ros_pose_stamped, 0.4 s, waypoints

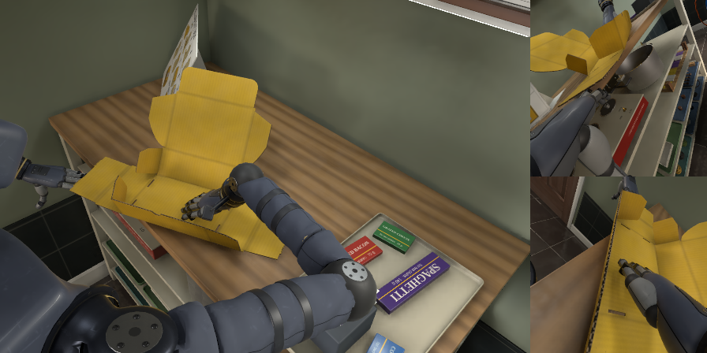R 500 -62 880, -1 -9 -100, 20 98 -9, 30, tips 56 104 74, 27 144 97, 4 153 102, -18 144 98, -40 123 85. L 441 386 816, 13 -24 -96, -44 86 -27, 96, tips 16 37 106, 21 -130 107, 4 -130 108, -12 -131 104, -31 -125 83. Base. Camera -72 -450 1653, 69 31 -66, 44 -90 3
right_pose: {position: {x: 0.4995, y: -0.0622, z: 0.8796}, orientation: {x: 0.102, y: 0.994, z: -0.044, w: 0.001}}
right_gripper: {position: 0.0298}
right_thumb: {thumb_x: 0.0556, thumb_y: 0.1037, thumb_z: 0.0739}
right_index: {index_x: 0.0270, index_y: 0.1438, index_z: 0.0969}
right_middle: {middle_x: 0.0045, middle_y: 0.1532, middle_z: 0.1018}
right_ring: {ring_x: -0.0175, ring_y: 0.1444, ring_z: 0.0975}
right_little: {little_x: -0.0400, little_y: 0.1230, little_z: 0.0849}
left_pose: {position: {x: 0.4406, y: 0.3857, z: 0.8162}, orientation: {x: -0.234, y: 0.963, z: -0.132, w: 0.034}}
left_gripper: {position: 0.0960}
left_thumb: {thumb_x: 0.0156, thumb_y: 0.0367, thumb_z: 0.1062}
left_index: {index_x: 0.0208, index_y: -0.1299, index_z: 0.1070}
left_middle: {middle_x: 0.0041, middle_y: -0.1301, middle_z: 0.1083}
left_ring: {ring_x: -0.0124, ring_y: -0.1309, ring_z: 0.1044}
left_little: {little_x: -0.0307, little_y: -0.1250, little_z: 0.0834}
base: {forward: 0.0000, left: 0.0000, turn_left: 0.000}

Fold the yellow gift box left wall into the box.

right_pose: {position: {x: 0.4979, y: -0.0642, z: 0.8718}, orientation: {x: 0.098, y: 0.993, z: -0.068, w: -0.007}}
right_gripper: {position: 0.0146}
right_thumb: {thumb_x: 0.0559, thumb_y: 0.1040, thumb_z: 0.0740}
right_index: {index_x: 0.0269, index_y: 0.1430, index_z: 0.0963}
right_middle: {middle_x: 0.0064, middle_y: 0.1425, middle_z: 0.1120}
right_ring: {ring_x: -0.0181, ring_y: 0.1444, ring_z: 0.0978}
right_little: {little_x: -0.0402, little_y: 0.1225, little_z: 0.0847}
left_pose: {position: {x: 0.4409, y: 0.3850, z: 0.8306}, orientation: {x: -0.234, y: 0.963, z: -0.132, w: 0.033}}
left_thumb: {thumb_x: 0.0151, thumb_y: 0.0366, thumb_z: 0.1064}
left_middle: {middle_x: 0.0043, middle_y: -0.1300, middle_z: 0.1085}
left_ring: {ring_x: -0.0123, ring_y: -0.1303, ring_z: 0.1047}
left_little: {little_x: -0.0307, little_y: -0.1252, little_z: 0.0834}
